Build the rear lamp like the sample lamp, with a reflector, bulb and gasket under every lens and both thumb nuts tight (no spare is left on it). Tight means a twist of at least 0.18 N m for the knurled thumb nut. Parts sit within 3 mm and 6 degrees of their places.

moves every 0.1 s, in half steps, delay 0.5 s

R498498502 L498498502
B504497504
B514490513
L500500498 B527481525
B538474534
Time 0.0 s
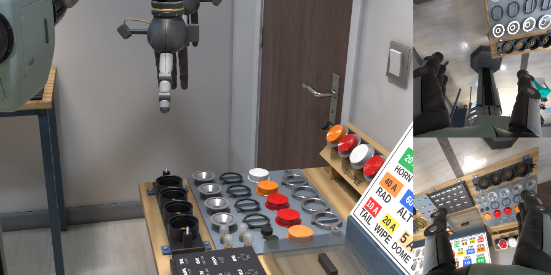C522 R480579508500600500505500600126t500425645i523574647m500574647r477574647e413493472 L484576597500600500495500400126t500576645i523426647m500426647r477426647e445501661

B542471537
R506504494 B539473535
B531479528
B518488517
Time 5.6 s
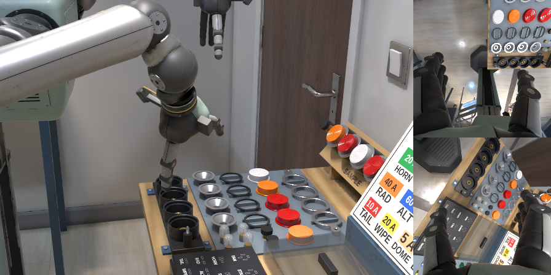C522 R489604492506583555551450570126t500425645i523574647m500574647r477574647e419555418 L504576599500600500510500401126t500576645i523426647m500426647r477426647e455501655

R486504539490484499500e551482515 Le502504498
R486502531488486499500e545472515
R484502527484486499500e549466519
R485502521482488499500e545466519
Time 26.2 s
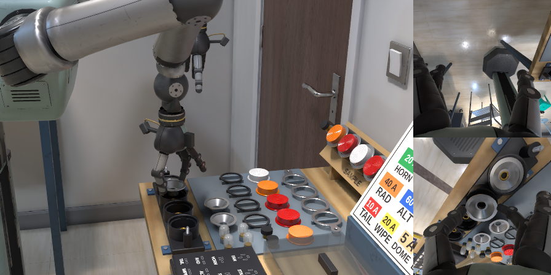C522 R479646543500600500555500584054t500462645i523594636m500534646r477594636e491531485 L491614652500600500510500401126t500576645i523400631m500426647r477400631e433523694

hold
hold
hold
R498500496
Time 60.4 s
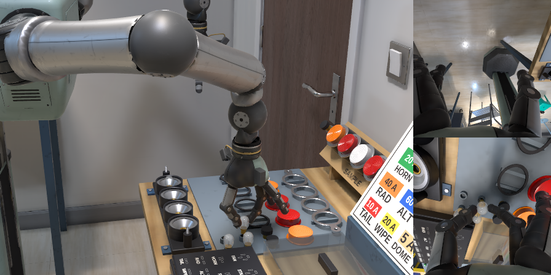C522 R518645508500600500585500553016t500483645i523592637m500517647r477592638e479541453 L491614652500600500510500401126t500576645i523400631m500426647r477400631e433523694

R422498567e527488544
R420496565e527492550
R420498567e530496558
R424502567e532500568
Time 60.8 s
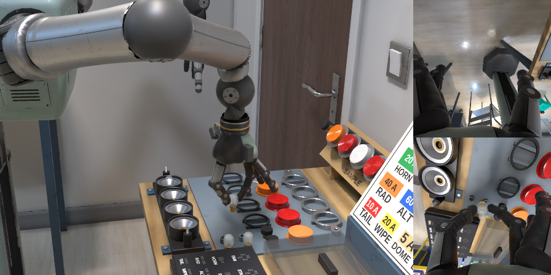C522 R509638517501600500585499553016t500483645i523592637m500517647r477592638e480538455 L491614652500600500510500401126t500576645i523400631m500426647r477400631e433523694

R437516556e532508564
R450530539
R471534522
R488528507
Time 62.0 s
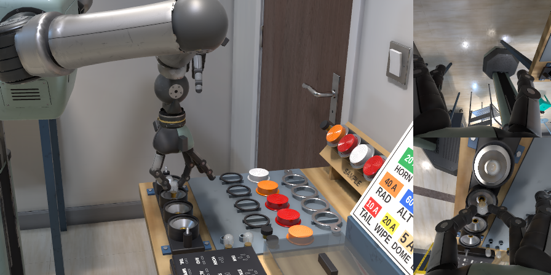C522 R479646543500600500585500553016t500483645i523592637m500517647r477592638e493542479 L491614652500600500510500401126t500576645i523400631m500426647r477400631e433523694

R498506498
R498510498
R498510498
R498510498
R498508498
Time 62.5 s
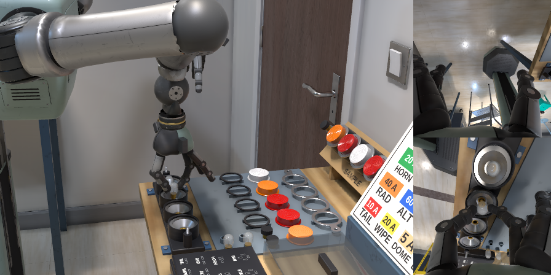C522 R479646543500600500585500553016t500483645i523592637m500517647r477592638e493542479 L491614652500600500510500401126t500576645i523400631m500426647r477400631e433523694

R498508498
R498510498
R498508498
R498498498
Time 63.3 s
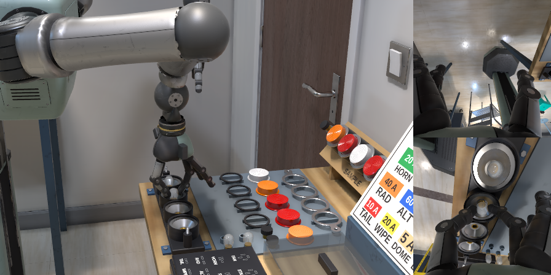C522 R479650543500600500585500553016t500483645i523592637m500516647r477592638e494545480 L491614652500600500510500401126t500576645i523400631m500426647r477400631e433523694

hold
Rt500504499i500499501m500494499r500499500
Rt500502499m500498499
Rt500499500i500501500m500501500r500501500
Ri500500499r500501500
Rt500499500m500501500
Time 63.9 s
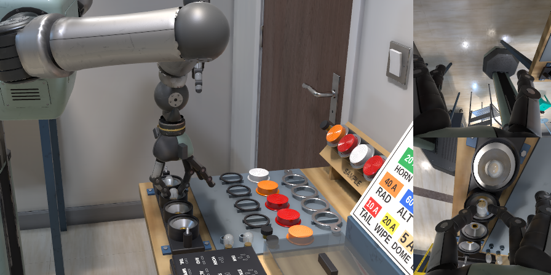C522 R479650543500600500585500553016t500482645i523591638m500517647r477590638e494545480 L491614652500600500510500401126t500576645i523400631m500426647r477400631e433523694

Rt500499500m500502500
Rt500497500m500504500r500503498
Rt500492500i500503498m500508500r500507495
Rt500489499i500507496m500511500r500506496
Rt500489500i500508495m500512501r500504497
Rt500489500i500505497m500512501r500504496
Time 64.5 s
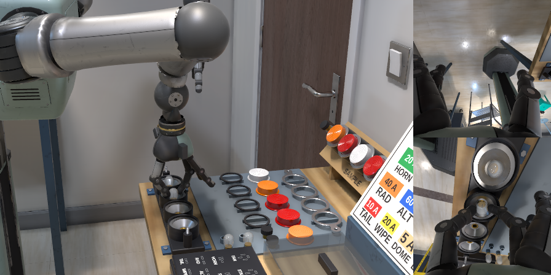C522 R479650543500600500585500553018t500481645i523591637m500517647r477590640e494545480 L491614652500600500510500401126t500576645i523400631m500426647r477400631e433523694

Rt500490501i500505496m500511502r500505496
Rt500489501m500512502
R500480494500498500500t500491502m500510503r500506494
R503452490500494500500t500497501m500501501
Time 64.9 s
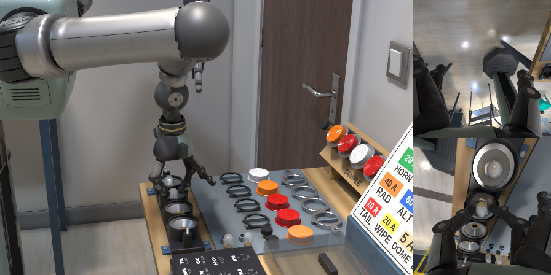C522 R479650543500600500585500553025t500478644i523597633m500521645r477595636e494545480 L491614652500600500510500401126t500576645i523400631m500426647r477400631e433523694

R520450469500490500500t500504500i500496503m500493499r500501499
R536464442500488500500i500494505r500499501
R547482423500484500500t500501500i500501499m500499500r500504496
R551494415500480500500m500500501e457496419
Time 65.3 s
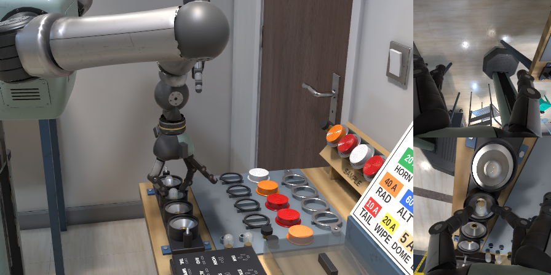C522 R479648543500600500585500553039t500472644i523601630m500528646r477599632e493544479 L491614652500600500510500401126t500576645i523400631m500426647r477400631e433523694

R553500413500478500500t500500501m500502501r500504496e455500427
R553502417500480500500r500504496e458504436
R553502417498480500500r500504496
R553500419498478500500r500507494
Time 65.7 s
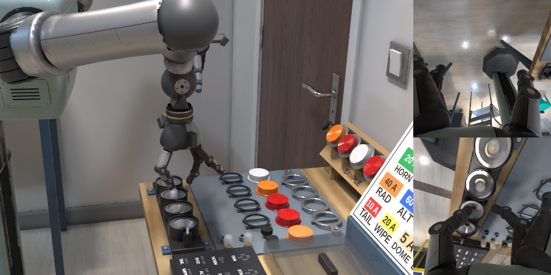C522 R486640533500600500579500561031t500474644i523598633m500523646r477598634e487539465 L491614652500600500510500401126t500576645i523400631m500426647r477400631e433523694

R553502419500478498500
R549506423500480498500r500504496
R537518444498484500500
R520534469498488500500
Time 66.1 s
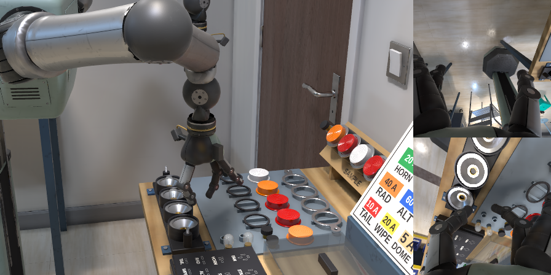C522 R498641514500600500569500573033t500474645i523602629m500524647r477598633e477539450 L491614652500600500510500401126t500576645i523400631m500426647r477400631e434522694

R507528490r500503497
R500510498500498498500r500504496
Rr500504496
Rr500504496
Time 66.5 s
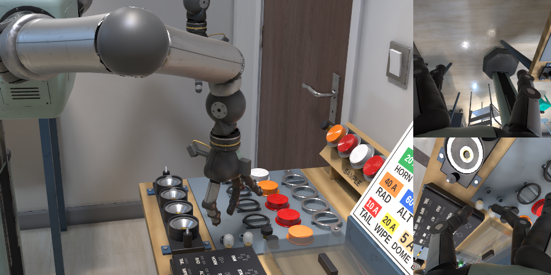C522 R509643498500600500557500582032t500474645i523602629m500524647r477601631e471542443 L491614651500600500510500401126t500576645i523400631m500426647r477400631e434522694

Rr500504496
Rr500504496
hold
R498500502
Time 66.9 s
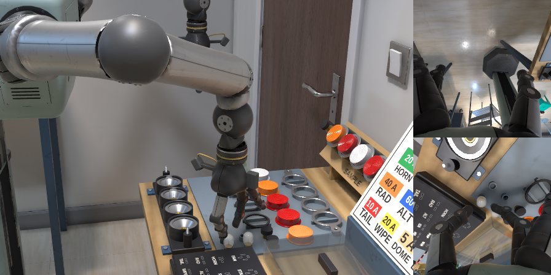C522 R510647497500600500555500584032t500474645i523602629m500524647r477599632e471544442 L491614652500600500510500401126t500576645i523400631m500426647r477400631e434522694

hold
Rr500504496
hold
hold
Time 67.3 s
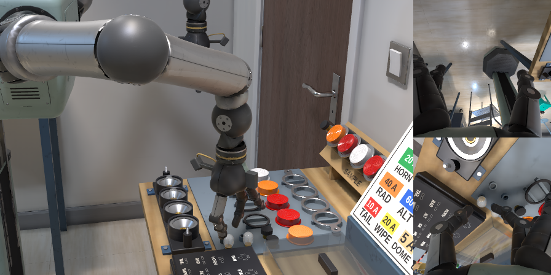C522 R510646497500600500555500584032t500474645i523602629m500524647r477599633e471544442 L491614652500600500510500401126t500576645i523400631m500426647r477400631e434522694

R496512500
R496526500r500504496e509506509
R496526498
R496516498
R496508500
R498506500r500504496
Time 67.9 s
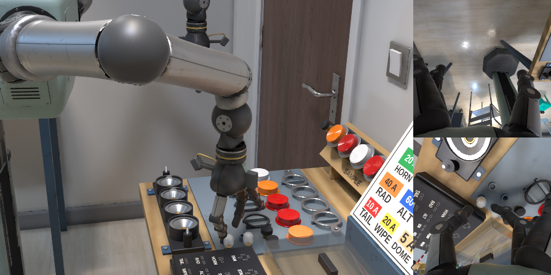C522 R510647497500600500555500584032t500474645i523602629m500524647r477598633e471545443 L491614652500600500510500401126t500576645i523400631m500426647r477400631e434522694

hold
hold
Rr500506494
R498498498
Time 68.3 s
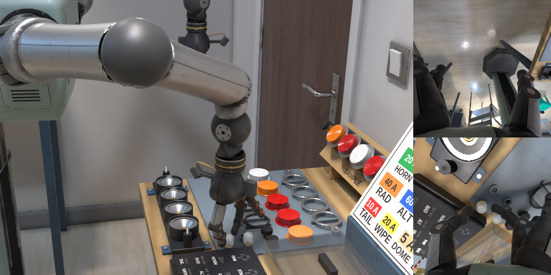C522 R509652497500600500555500584032t500474645i523602629m500524647r477598633e472546443 L491614652500600500510500401126t500576645i523400631m500426647r477400631e433523694

hold
Rr500504496
hold
R496498498
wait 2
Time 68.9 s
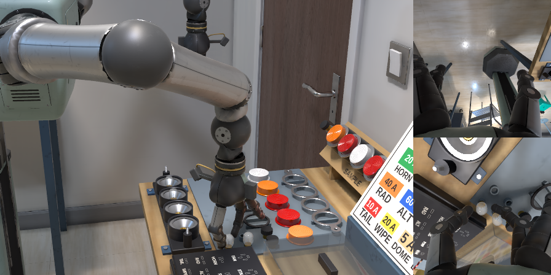C522 R510652497500600500555500584032t500474645i523602629m500524647r477599632e472546443 L491614652500600500510500401126t500576645i523400631m500426647r477400631e433523694

Rr500504496
hold
hold
R500500500
Rr500504496
R500498502
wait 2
Rr500506494
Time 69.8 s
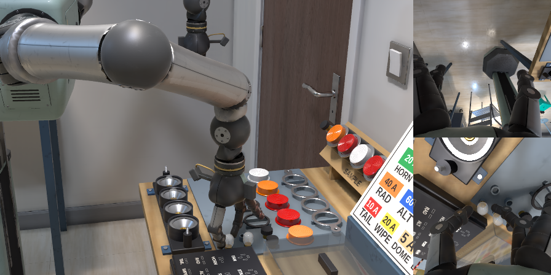C522 R509652497500600500555500584032t500474645i523602629m500524647r477598633e472546443 L491614652500600500510500401126t500576645i523400631m500426647r477400631e433523694

hold
hold
Rt500504500m500497500r500504496
Rt500505500m500495500
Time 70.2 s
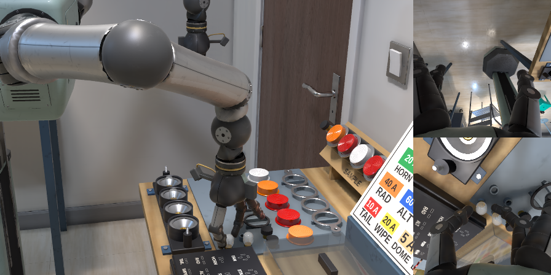C522 R510652497500600500555500584032t500474645i523602629m500524647r477599632e472546443 L491614652500600500510500401126t500576645i523400631m500426647r477400631e433523694

Rt500505500
Rt500505500m500495500
Rt500505500m500495500
Rt500505500m500495500r500504496
Rt500505500m500495500
Rt500502499m500498499
Rt500503499i500497503m500495498r500502498
Ri500496504r500501500
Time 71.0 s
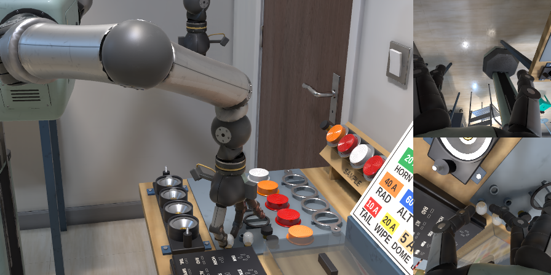C522 R510652497500600500555500584022t500479645i523602629m500519647r477598633e472546443 L491614652500600500510500401126t500576645i523400631m500426647r477400631e433523694

Rt500504499i500495505m500493498r500499500
Ri500494505
Ri500497502r500497502
Rr500495504
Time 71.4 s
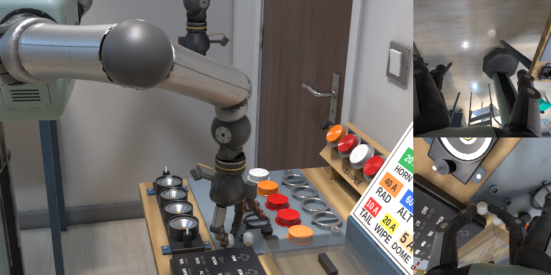C522 R510652497500600500555500584017t500482645i523602629m500517647r477598633e472546443 L491614652500600500510500401126t500576645i523400631m500426647r477400631e433523694

Rr500496503
Ri500503498r500496503
hold
R498484498
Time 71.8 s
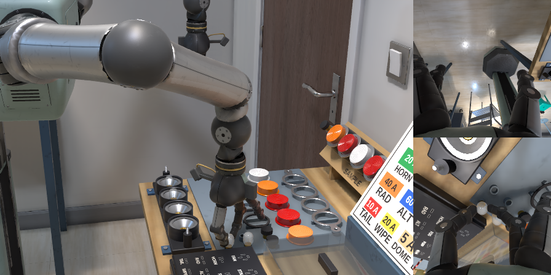C522 R510652497500600500555500584016t500482645i523596635m500516647r477596634e472546443 L491614652500600500510500401126t500576645i523400631m500426647r477400631e433523694

R500456500
R496438504
R489436509
R473448524
